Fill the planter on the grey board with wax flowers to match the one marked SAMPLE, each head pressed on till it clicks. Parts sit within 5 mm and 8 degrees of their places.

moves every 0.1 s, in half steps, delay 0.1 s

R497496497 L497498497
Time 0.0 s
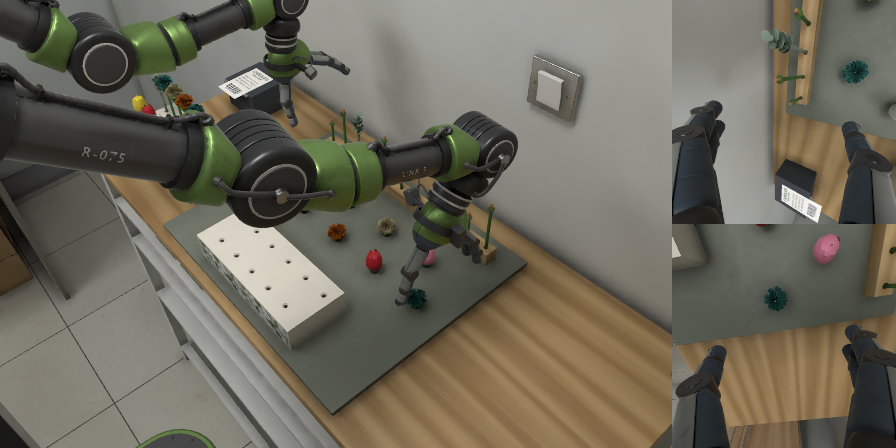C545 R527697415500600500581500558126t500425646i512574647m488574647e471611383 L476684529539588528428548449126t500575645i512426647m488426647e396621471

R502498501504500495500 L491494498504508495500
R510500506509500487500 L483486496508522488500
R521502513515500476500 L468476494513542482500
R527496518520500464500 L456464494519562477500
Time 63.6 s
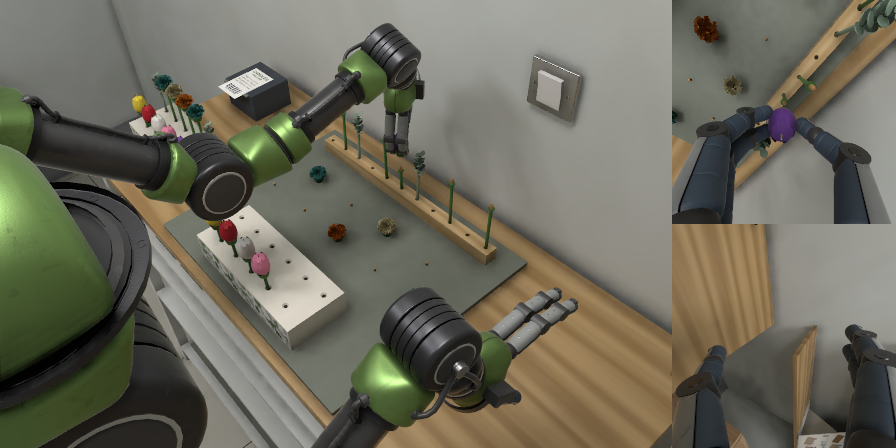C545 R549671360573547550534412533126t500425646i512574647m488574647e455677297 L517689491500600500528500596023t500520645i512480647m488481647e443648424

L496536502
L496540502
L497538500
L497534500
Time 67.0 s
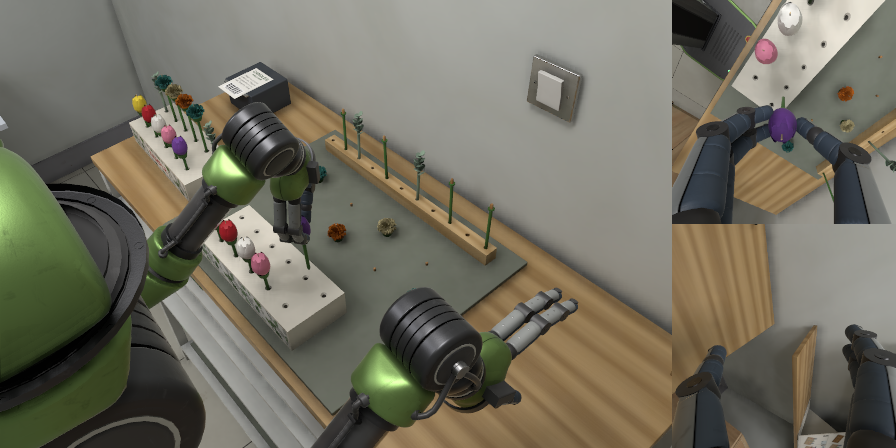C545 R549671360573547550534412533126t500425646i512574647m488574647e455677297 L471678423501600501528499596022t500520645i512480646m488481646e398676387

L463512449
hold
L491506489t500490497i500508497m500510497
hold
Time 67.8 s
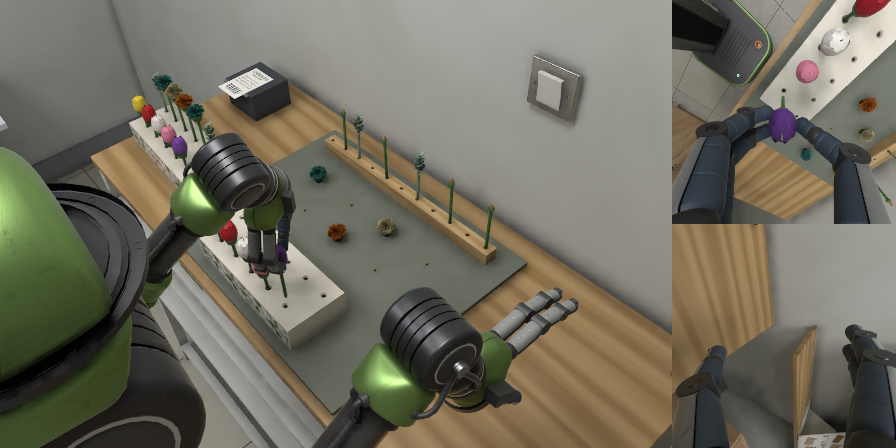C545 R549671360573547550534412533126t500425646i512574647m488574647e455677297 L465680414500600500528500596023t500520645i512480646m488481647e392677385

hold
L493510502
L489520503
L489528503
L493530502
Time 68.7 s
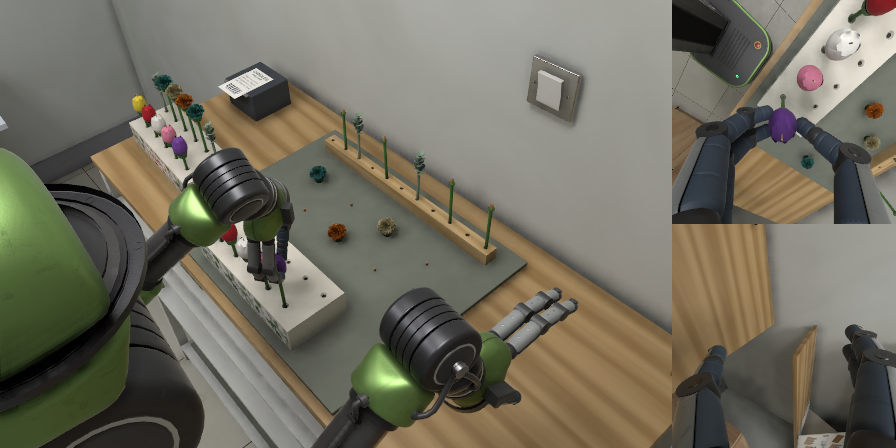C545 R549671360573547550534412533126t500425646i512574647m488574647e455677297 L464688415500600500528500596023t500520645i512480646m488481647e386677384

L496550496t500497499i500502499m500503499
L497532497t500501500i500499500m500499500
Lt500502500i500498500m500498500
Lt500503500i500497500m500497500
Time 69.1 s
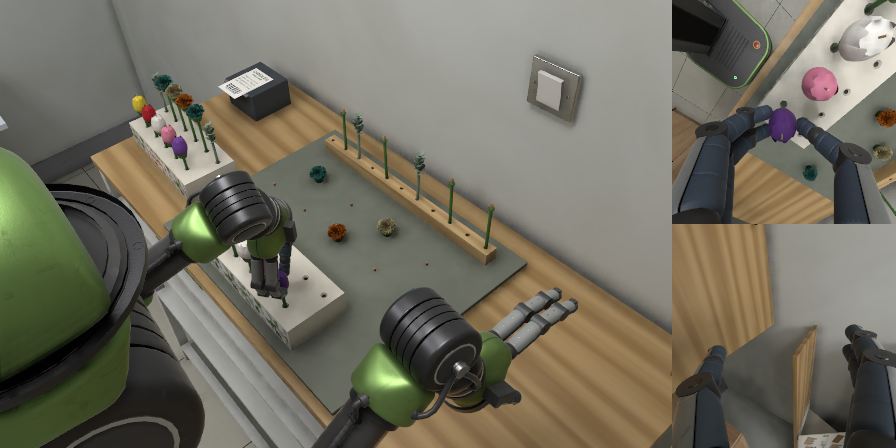C545 R549671360573547550534412533126t500425646i512574647m488574647e455677297 L463696414500600500527500596025t500522646i512479646m488480647e382676383

Lt500504500i500496500m500496500
Lt500509500i500492500m500491500
Lt500507500i500494500
hold
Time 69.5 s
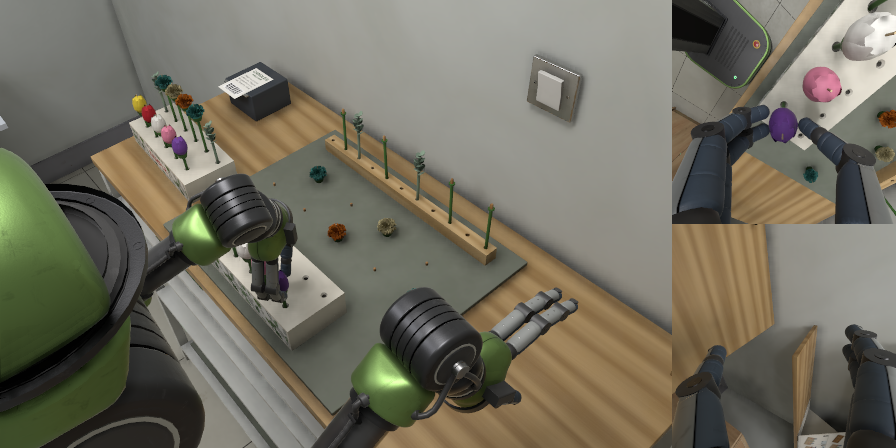C545 R549671360573547550534412533126t500425646i512574647m488574647e455677297 L463696414500600500528500596037t500528646i512473646m488474647e381676383

hold
Li500499500
L497488500
L497472500
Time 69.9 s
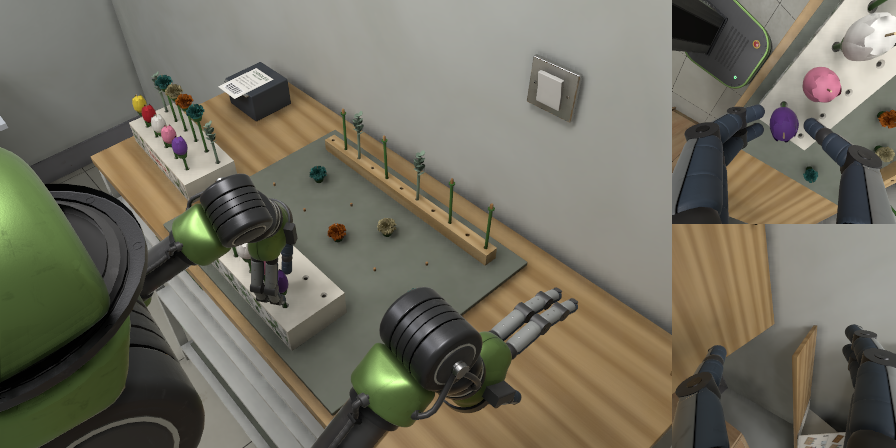C545 R549671360573547550534412533126t500425646i512574647m488574647e455677297 L463696414500600500528500596043t500531646i512471646m488470647e382676383

L500446506t500498500i500501500m500502500
L505418515t500493498i500505499m500505499
L511408541t500498500i500501500m500502500
L521416573t500493498i500506499m500506499
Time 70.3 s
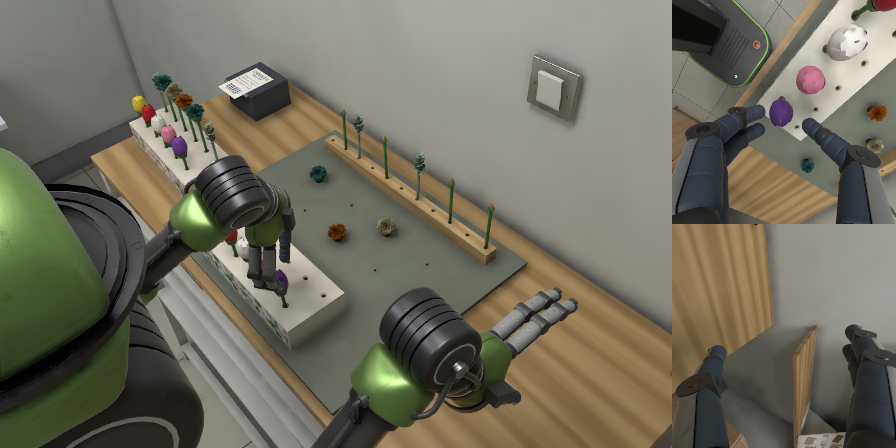C545 R549671360573547550534412533126t500425646i512574647m488574647e455677297 L464685417500600500528500596036t500527645i512473646m488473646e389677384

L531438601t500500501i500501500m500501500
L537462621t500496499i500503499m500504499
L538482631t500502501i500499501m500499501
L537494635
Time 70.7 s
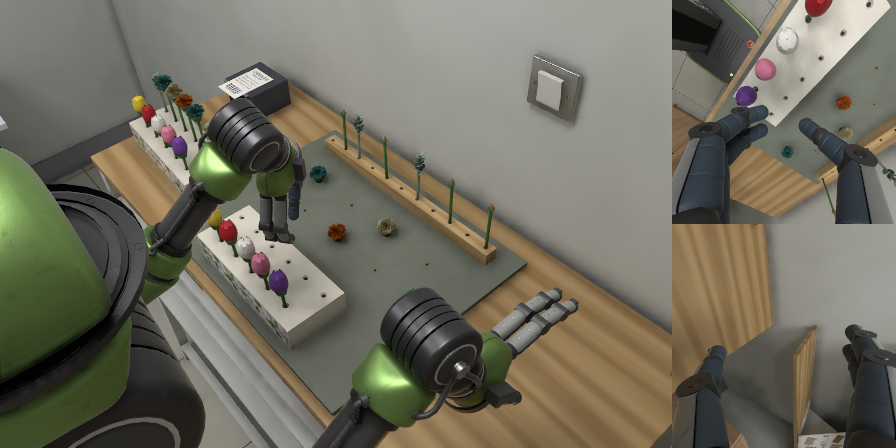C545 R549671360573547550534412533126t500425646i512574647m488574647e455677297 L470678434500600499528501596032t500524645i512475646m488476646e403675391

L539502636i500499501
L539504636
L540506635
L540506635
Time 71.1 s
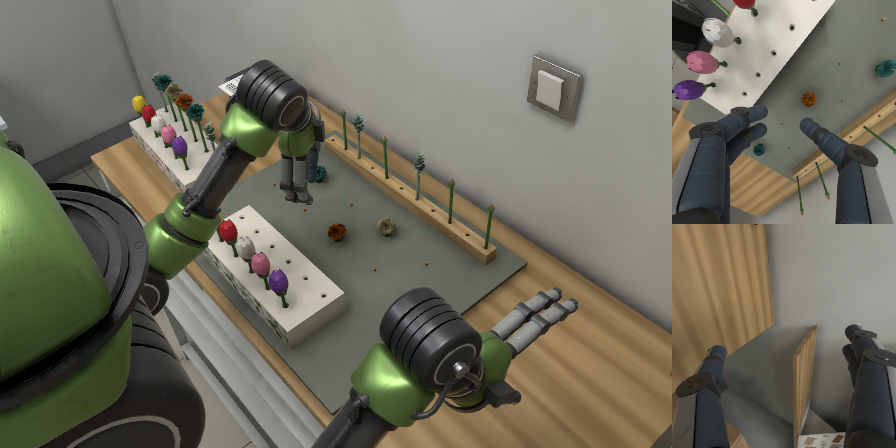C545 R549671360573547550534412533126t500425646i512574647m488574647e455677297 L476678456499600499528501596035t500526645i512474647m488474647e413672401

L541506633
L541506633m500500499
L541506633
L540506635
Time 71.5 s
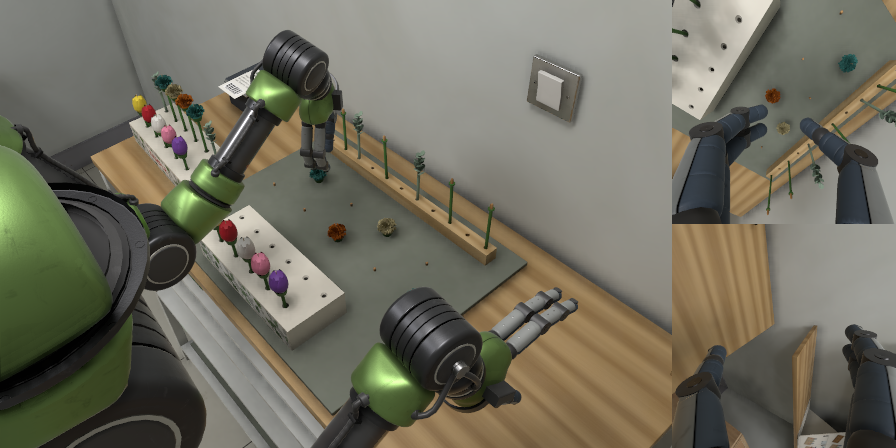C545 R549671360573547550534412533126t500425646i512574647m488574647e455677297 L483679478499600499528501596035t500526645i512474647m488474646e422666413

L540506635
L541506633
L543506632
L541506628
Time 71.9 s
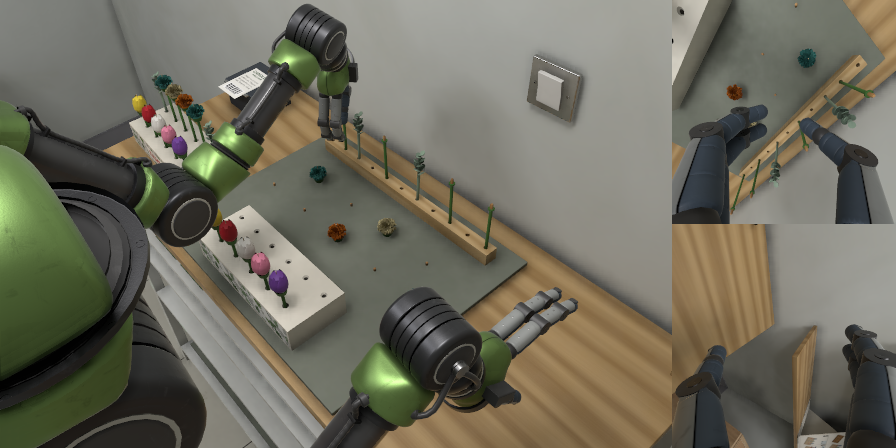C545 R549671360573547550534412533126t500425646i512574647m488574647e455677297 L490680500499600499528501596035t500526645i512474647m488474646e429656426

L535506614
L529504588
L518502559
L511500529
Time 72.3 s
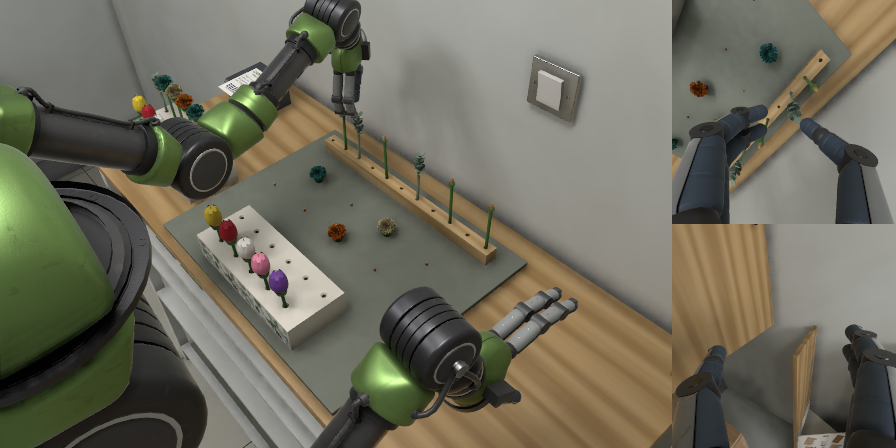C545 R549671360573547550534412533126t500425646i512574647m488574647e455677297 L495681516499600499528501596035t500526645i512474647m488474646e435646437

hold
hold
hold
hold
hold
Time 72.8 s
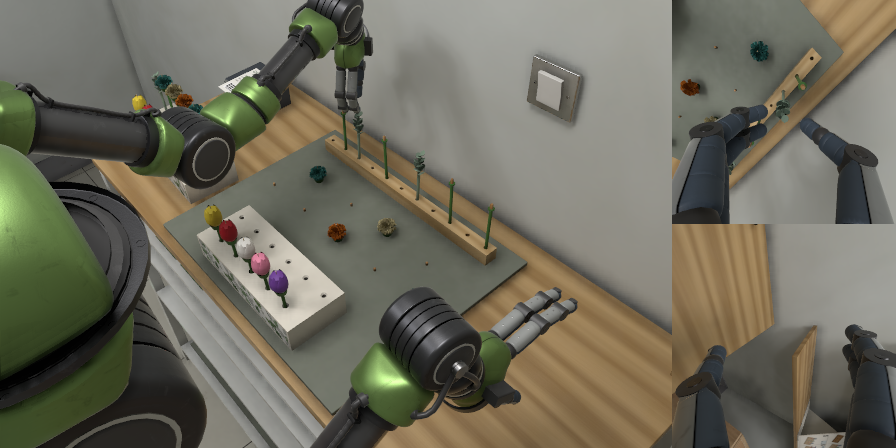C545 R549671360573547550534412533126t500425646i512574647m488574647e455677297 L496681518500600500528500596035t500526645i512474647m488474646e435645438

hold
L500500497
hold
hold
L500498497
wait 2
L503512497
L506528497
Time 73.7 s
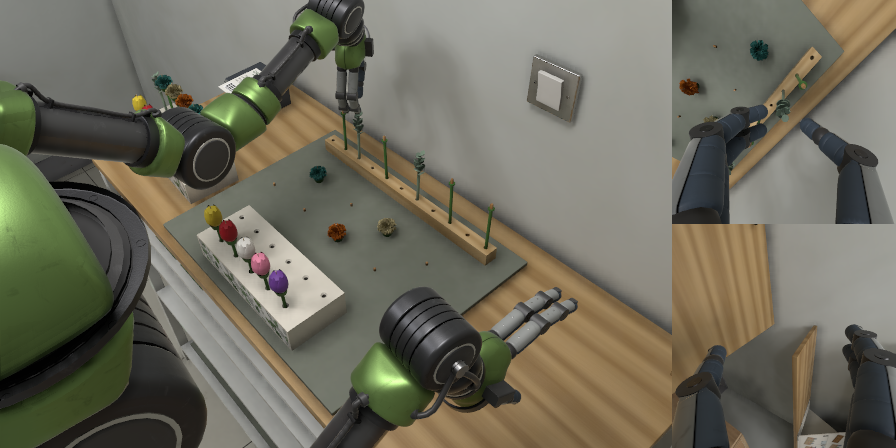C545 R549671360573547550534412533126t500425646i512574647m488574647e455677297 L496681518500600500528500596035t500526645i512474647m488474646e435645437

L506540497
L504544498
L501540499
L499532499t500496500i500504500m500503500
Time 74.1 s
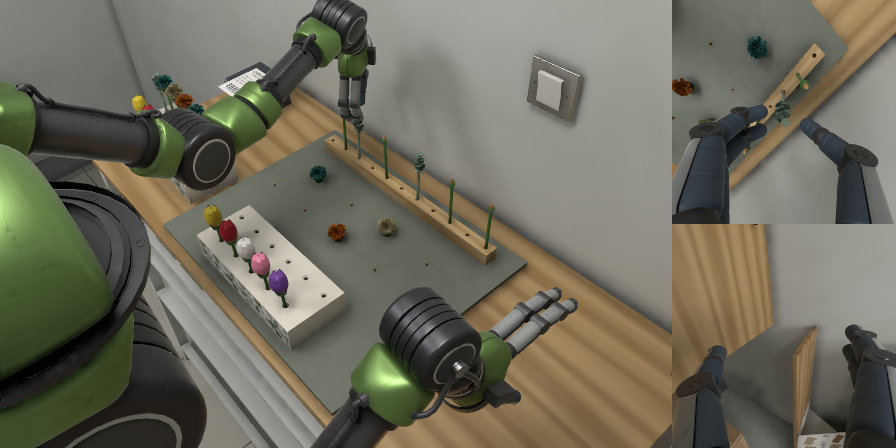C545 R549671360573547550534412533126t500425646i512574647m488574647e455677297 L497688518500600500528500596035t500526645i512474647m488474646e435645437

L497522497t500495500i500505500m500504500
L497512497t500495500i500505500
Lt500495500i500505500m500504500
Lt500495500i500505500m500504500
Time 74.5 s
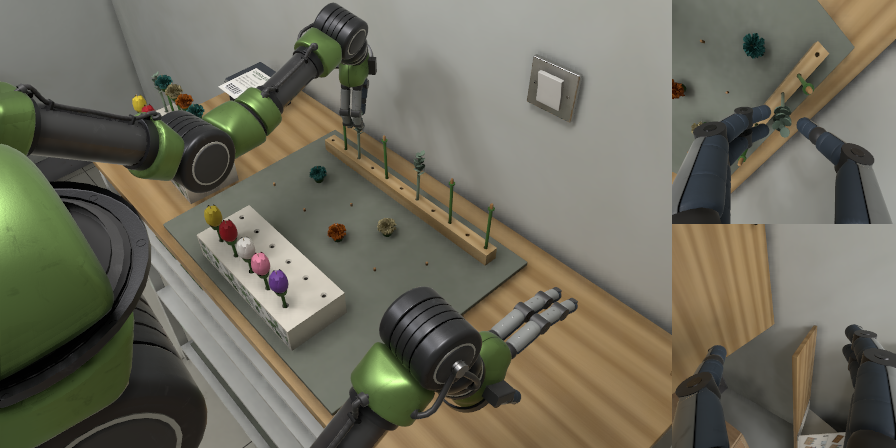C545 R549671360573547550534412533126t500425646i512574647m488574647e455677297 L497692518500600500528500596027t500522645i512479647m488477646e435646437

Lt500495500i500505500m500504500
Lt500495500i500505500m500504500
Lt500495500i500505500m500504500
Lt500499500i500501500m500504501
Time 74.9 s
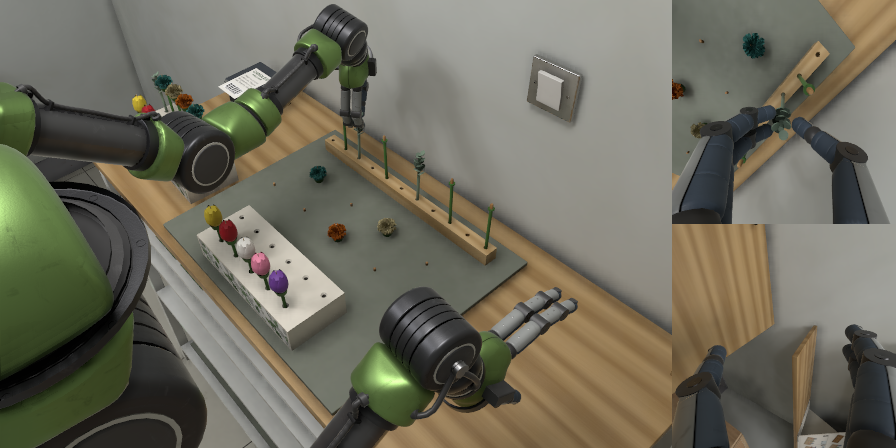C545 R549671360573547550534412533126t500425646i512574647m488574647e455677297 L497692518500600500528500596017t500517646i512483647m488481646e435646436

L499488499t500498499i500502499m500501500
L499470499t500494497i500505497m500503498
L499444499t500489496i500508497m500506497
L496422496t500492497i500506498m500505498
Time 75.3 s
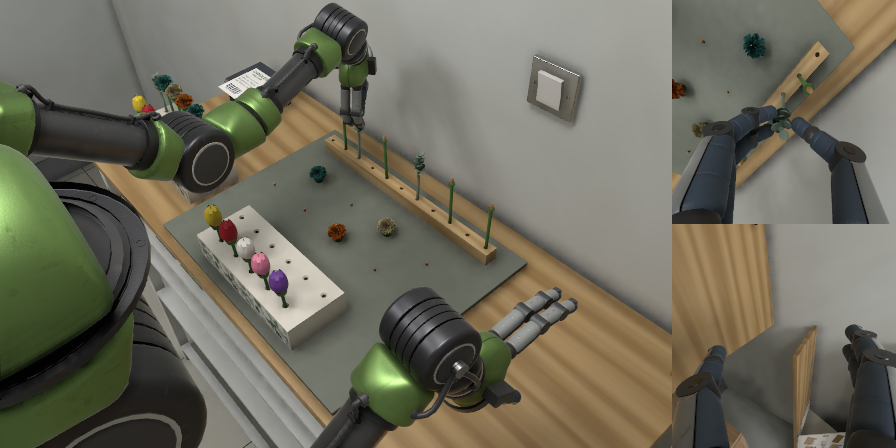C545 R549671360573547550534412533126t500425646i512574647m488574647e455677297 L497690518500600500528500596015t500516645i512485646m488482646e435645437

L480410481
L454410459
L425426434t500493497i500506498m500506498
L403450416t500492497i500507498m500507498
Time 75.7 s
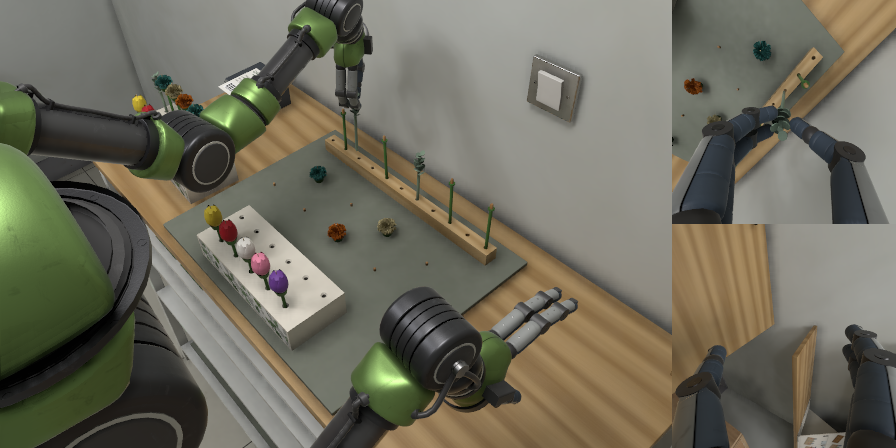C545 R549671360573547550534412533126t500425646i512574647m488574647e455677297 L493676515500600501528499596014t500515645i512485646m488482646e433649435

L392472405t500491496i500508497m500508497
L386490402
L385498401
L386502399t500491497
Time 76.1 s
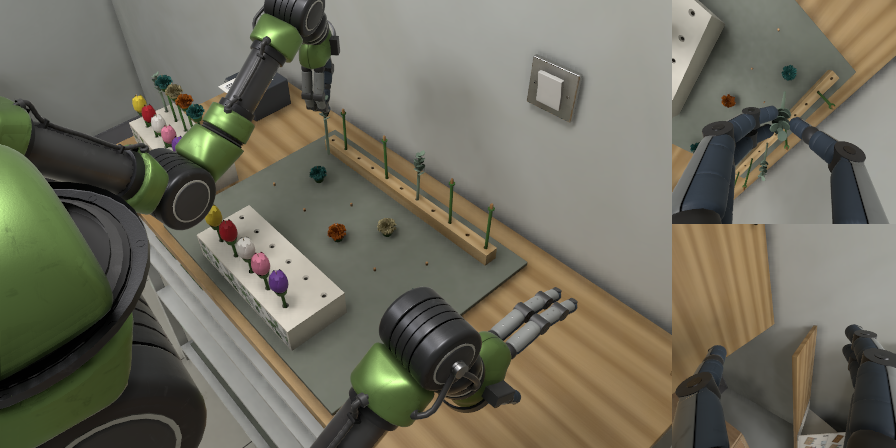C545 R549671360573547550534412533126t500425646i512574647m488574647e455677297 L477671500501600501528499596013t500514644i512485646m488482646e422661424

L386504399
L386504399
L385504401
L389504402
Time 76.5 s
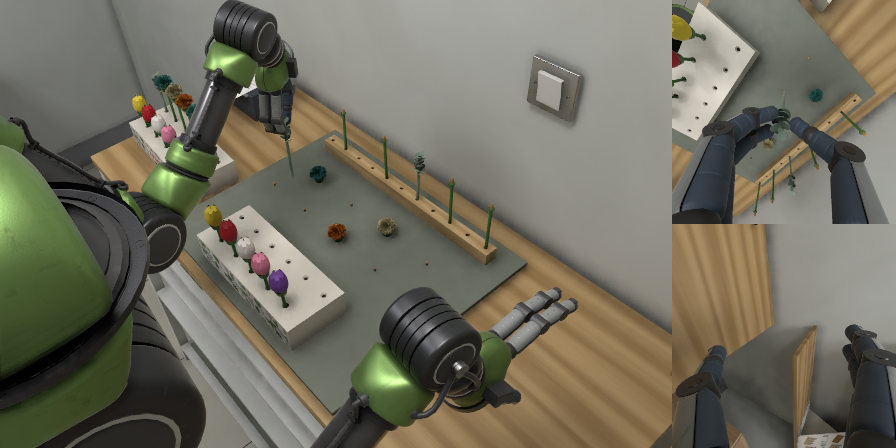C545 R549671360573547550534412533126t500425646i512574647m488574647e455677297 L459672485501600501528499596013t500514645i512485646m488482646e410670412

L400504413
L419502431
L444502452
hold
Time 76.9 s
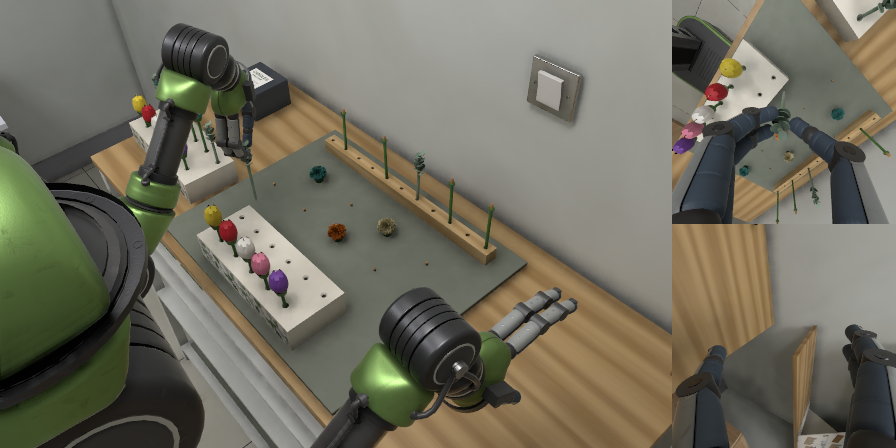C545 R549671360573547550534412533126t500425646i512574647m488574647e455677297 L444672472500600501528499596013t500514645i512485646m488482646e400674401

hold
hold
hold
hold
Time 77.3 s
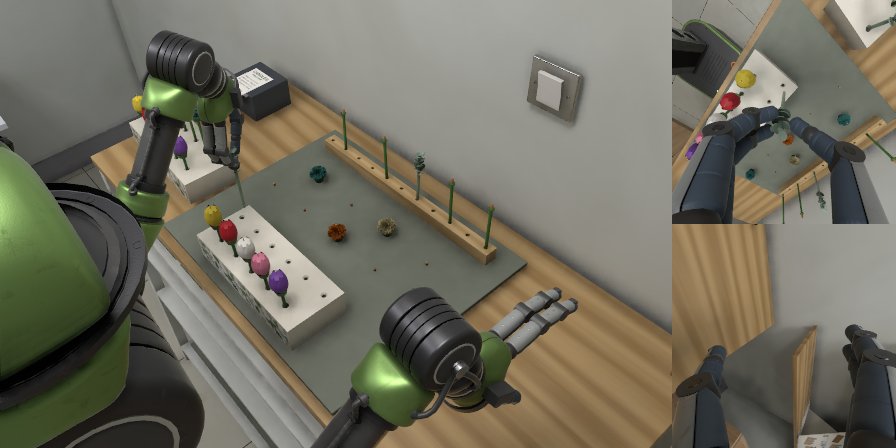C545 R549671360573547550534412533126t500425646i512574647m488574647e455677297 L441672470500600500528500596013t500514645i512485646m488482646e399675400

hold
L490508496
L483518495
L483526495
L489530497
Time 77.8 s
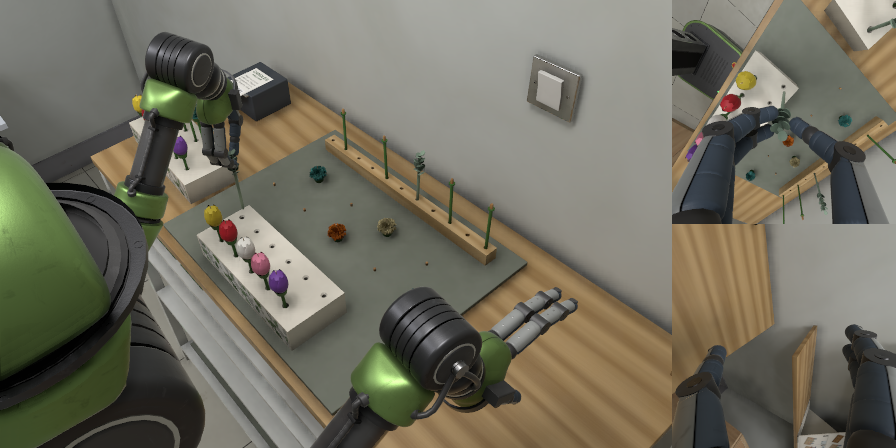C545 R549671360573547550534412533126t500425646i512574647m488574647e455677297 L440674469500600500528500596013t500514645i512485646m488482646e398675398

L494536500
L496544499
L496554502
L496560502t500493498i500505499m500506498
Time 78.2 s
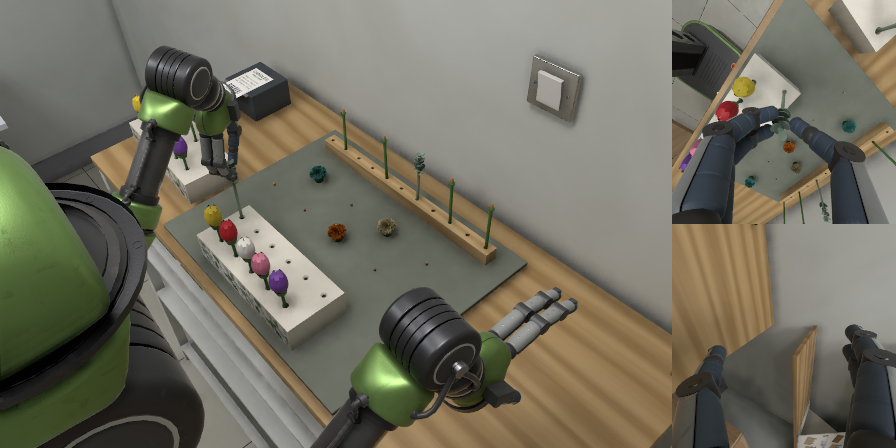C545 R549671360573547550534412533126t500425646i512574647m488574647e455677297 L439680469500600500528500596013t500514645i512485646m488482646e395676394

L496550502t500498499i500502499m500502499
L497532500t500501500i500499500m500499500
Lt500502500i500498500m500498500
Lt500503500i500497500m500497500
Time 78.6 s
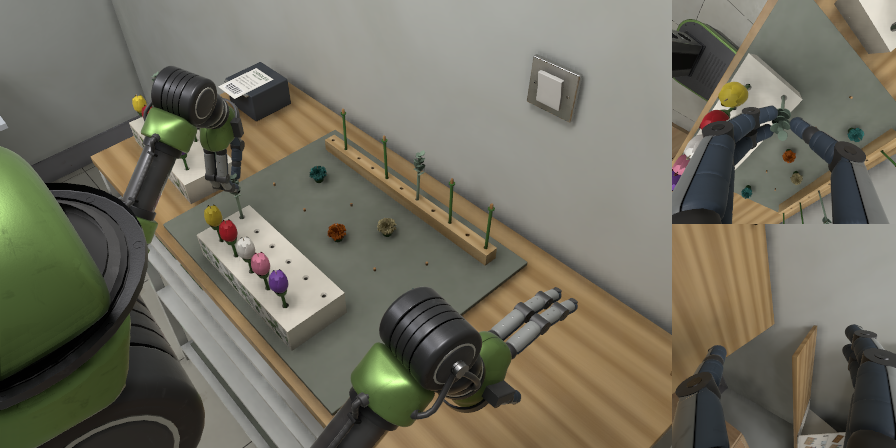C545 R549671360573547550534412533126t500425646i512574647m488574647e455677297 L439688470500600500528500596016t500516645i512484646m488481646e393676391

L499500499t500504500i500496500m500496500
Lt500510500i500491500m500492500
Lm500494500
Lm500497500
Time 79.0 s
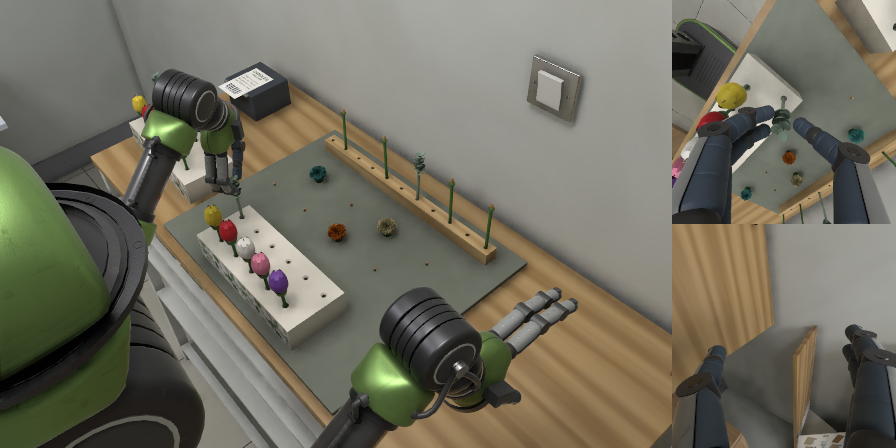C545 R549671360573547550534412533126t500425646i512574647m488574647e455677297 L439688470500600500528500596028t500522645i512478646m488476646e393676391

hold
L499488499
L499470499
L503444503t500507500i500493500m500494500
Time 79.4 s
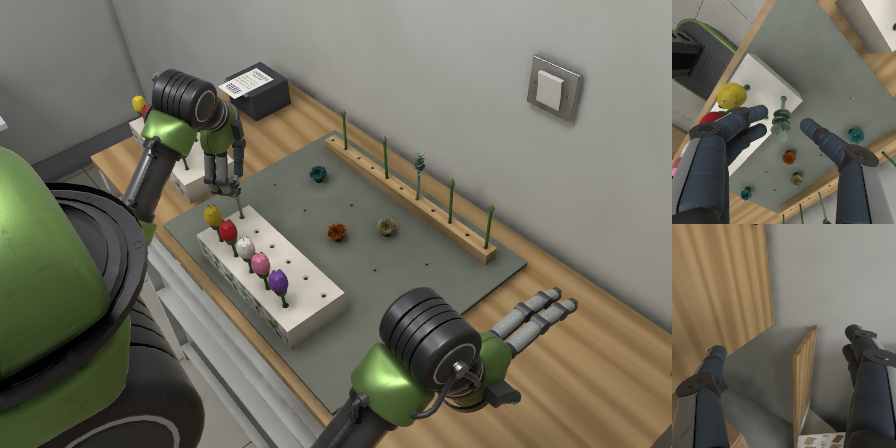C545 R549671360573547550534412533126t500425646i512574647m488574647e455677297 L439688470500600500528500596036t500527645i512474646m488474646e393676391

L509416511
L528424532
L551458560
L570508578
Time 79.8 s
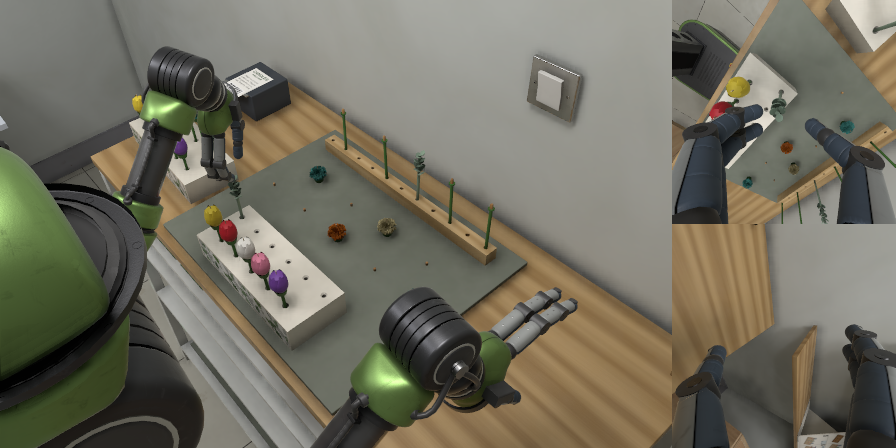C545 R549671360573547550534412533126t500425646i512574647m488574647e455677297 L441677473500600500528500596048t500533645i512468646m488468646e400674401

L576548586
L576572586
L575584583
L574590582
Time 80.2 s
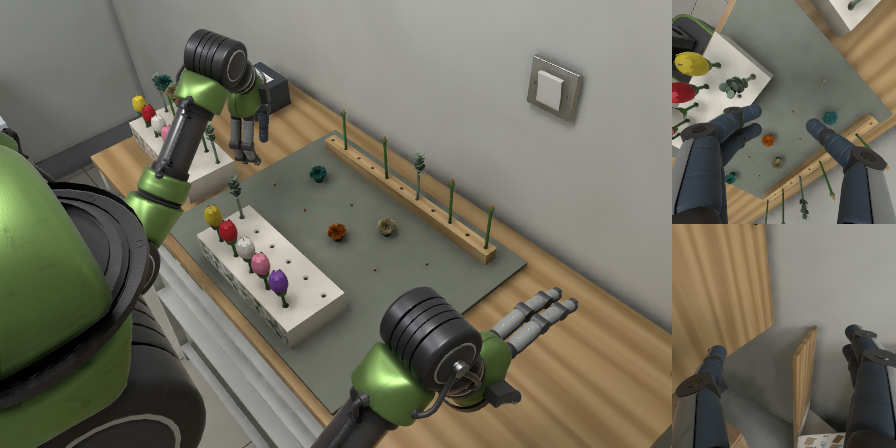C545 R549671360573547550534412533126t500425646i512574647m488574647e455677297 L453684487499600499527501596049t500534645i512467646m488468646e406671410

L574592582
L573592580
L571590579
L562580571
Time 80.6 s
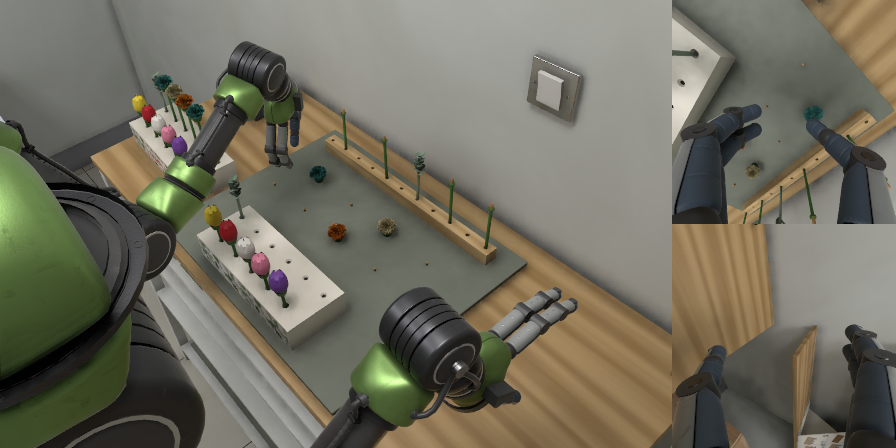C545 R549671360573547550534412533126t500425646i512574647m488574647e455677297 L465698500499600499527501596049t500534645i512467646m488468646e413667418

L549564555
L533542535
L517522517
hold
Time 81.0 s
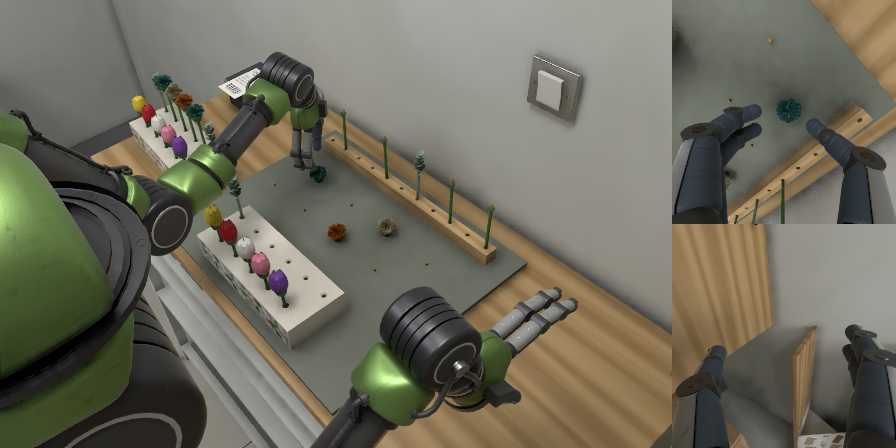C545 R549671360573547550534412533126t500425646i512574647m488574647e455677297 L473708509499600499528501596049t500534645i512467646m488468646e417663423

hold
hold
hold
L500514500
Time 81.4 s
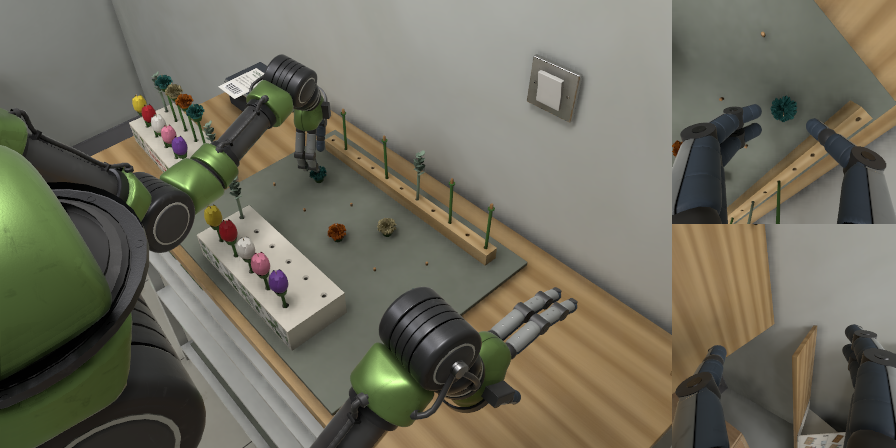C545 R549671360573547550534412533126t500425646i512574647m488574647e455677297 L474709509500600500528500596049t500534645i512467646m488468646e417663423

L501528501
L500542500
L500546500
L499540499
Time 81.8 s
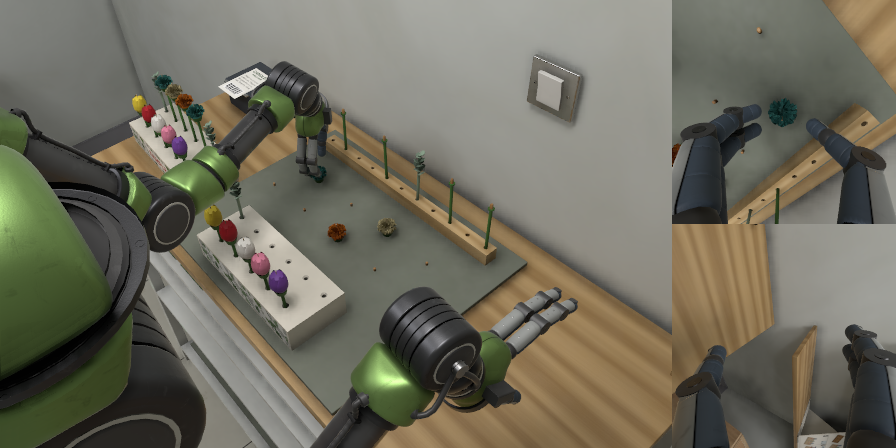C545 R549671360573547550534412533126t500425646i512574647m488574647e455677297 L474714510500600500528500596049t500534645i512467646m488468646e417663423

L499532499t500496500i500504500m500504500
L499520499i500505500
L499512499t500496500m500504500
L499506499t500496500i500505500m500504500
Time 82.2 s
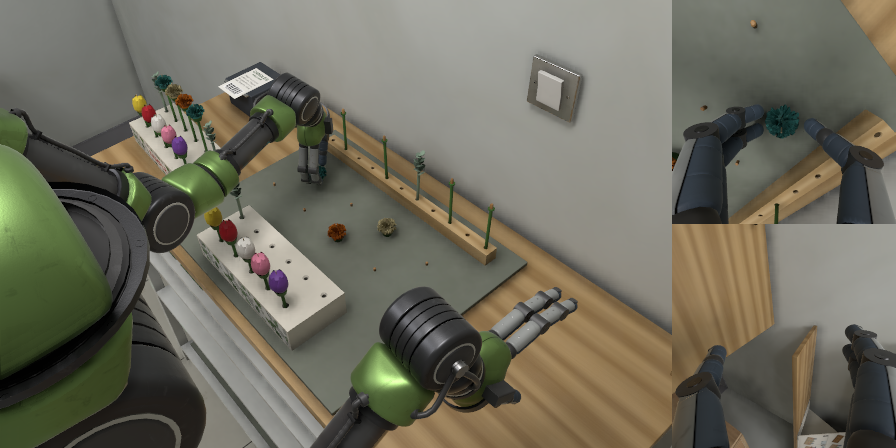C545 R549671360573547550534412533126t500425646i512574647m488574647e455677297 L474719510500600500528500596042t500530645i512471646m488471646e417663423

Lt500496500i500505500m500504500
Lt500496500i500505500m500504500
Lt500496500i500505500m500504500
Lt500496500i500505500m500504500
